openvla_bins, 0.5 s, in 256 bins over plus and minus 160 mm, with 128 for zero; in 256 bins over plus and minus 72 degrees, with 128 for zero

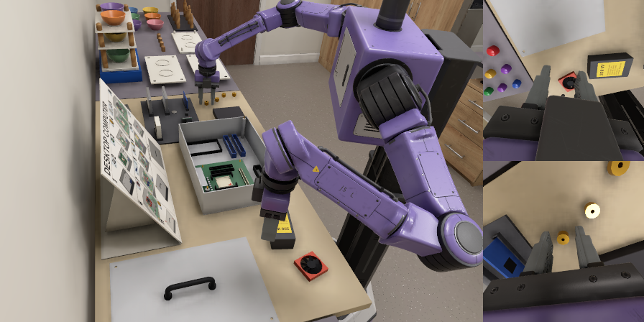R -141 -244 1441, -8 78 62, 100 3 8, 36. L 60 137 751, -8 78 62, 18 -61 78, 40. Base. Camera 740, 8 -78 -62

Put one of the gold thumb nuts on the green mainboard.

128 129 128 128 128 128 0 128 128 128 128 128 128 108 128 128 128
